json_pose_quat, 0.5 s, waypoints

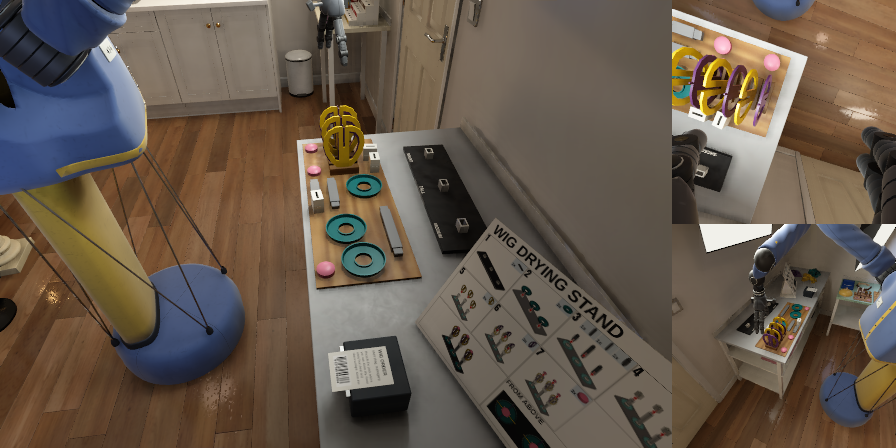R 798 52 1137, 0 0 -100, 0 100 0, 152, tips 0 -91 177, 15 90 178, -15 90 178. Base. Camera 336 -1175 1556, 25 69 -68, 93 -36 -2
{"arm": {"position": [0.798, 0.052, 1.137], "rotation": [0.001, 0.000, -1.000, 0.000], "gripper": 0.152, "thumb": [0.000, -0.091, 0.177], "index": [0.015, 0.090, 0.178], "middle": [-0.015, 0.090, 0.178]}, "base": [0.000, 0.000, 0.000]}

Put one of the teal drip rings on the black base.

{"arm": {"position": [0.781, -0.017, 1.117], "gripper": 0.135, "thumb": [0.000, -0.082, 0.177], "index": [0.015, 0.077, 0.179], "middle": [-0.015, 0.077, 0.179]}, "base": [-0.001, 0.000, 0.000]}
